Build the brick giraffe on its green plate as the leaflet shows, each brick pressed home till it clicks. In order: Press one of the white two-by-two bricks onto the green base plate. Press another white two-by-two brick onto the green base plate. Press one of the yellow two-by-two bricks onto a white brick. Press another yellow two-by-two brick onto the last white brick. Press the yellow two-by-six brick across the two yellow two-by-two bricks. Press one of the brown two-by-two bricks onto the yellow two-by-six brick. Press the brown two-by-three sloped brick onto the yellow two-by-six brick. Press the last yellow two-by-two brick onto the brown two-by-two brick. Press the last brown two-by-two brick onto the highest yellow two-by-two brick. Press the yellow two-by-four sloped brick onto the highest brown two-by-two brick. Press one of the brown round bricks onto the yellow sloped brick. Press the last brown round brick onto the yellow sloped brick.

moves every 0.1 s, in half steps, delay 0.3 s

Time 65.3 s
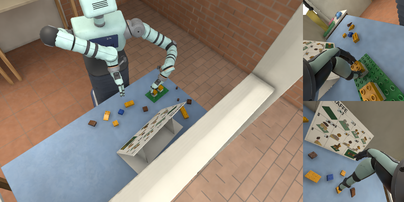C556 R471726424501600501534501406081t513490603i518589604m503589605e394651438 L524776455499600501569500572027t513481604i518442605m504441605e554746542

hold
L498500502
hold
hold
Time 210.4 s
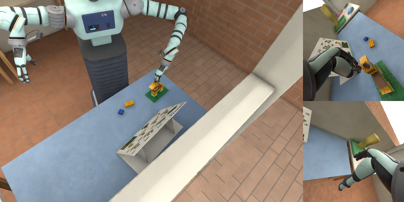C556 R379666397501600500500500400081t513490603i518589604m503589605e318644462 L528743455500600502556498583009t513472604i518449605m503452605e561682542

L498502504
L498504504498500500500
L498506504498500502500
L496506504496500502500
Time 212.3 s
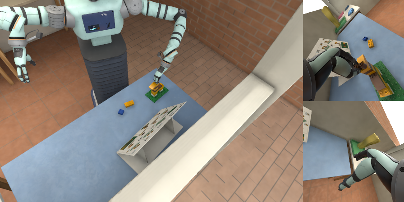C556 R379666397501600500500500400081t513490603i518589604m503589605e318644462 L527747455500600499556501583009t512473604i518449605m503452605e561684543

L500500502
hold
L500502502
Lt501493498i500505498
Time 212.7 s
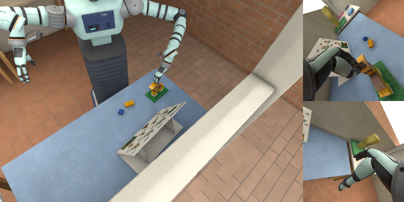C556 R379666397501600500500500400081t513490603i518589604m503589605e318644462 L528747455500600499556501583009t512473604i518449605m503452605e561685543

L498502502t501492498
Lt501491498i500505498
hold
hold
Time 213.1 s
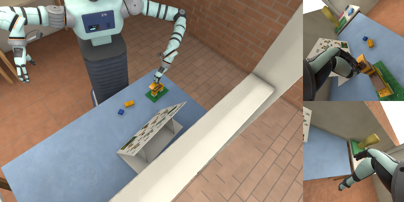C556 R378666397501600500500500400081t513490603i518589604m503589605e318644462 L528747455500600499556501583009t512473604i518450605m503452605e561685543

hold
L498500502
hold
L498500502
hold
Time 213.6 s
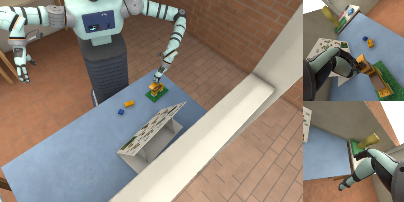C556 R379666397501600500500500400081t513490603i518589604m503589605e318644462 L528747455500600499556501583008t512472604i518450605m503452605e561685543

L498500502
hold
L498502502
hold
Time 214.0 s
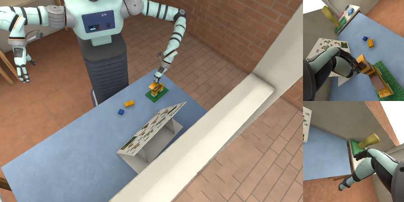C556 R379666397501600500500500400081t513490603i518589604m503589605e318644462 L527747455500600499556501583008t512472604i518450605m503452605e561685543

hold
hold
hold
Lt503492498i499506498
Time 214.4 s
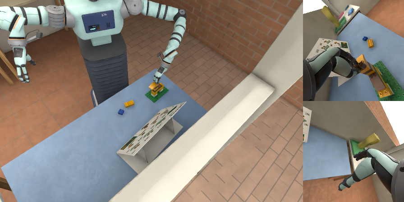C556 R378666397501600500500500400081t513490603i518589604m503589605e318644462 L527747455500600499556501583008t512472604i518450605m503452605e561685543

hold
hold
hold
L500502502
L500504502
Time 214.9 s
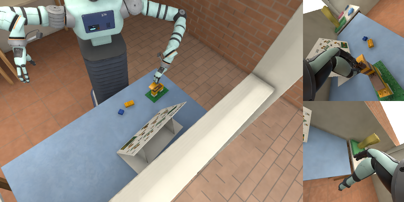C556 R379666397501600500500500400081t513490603i518589604m503589605e318644462 L527748455500600499556501583009t513472604i518450605m503452605e560685543

L500506502
L500506502
L500506502
L500508502
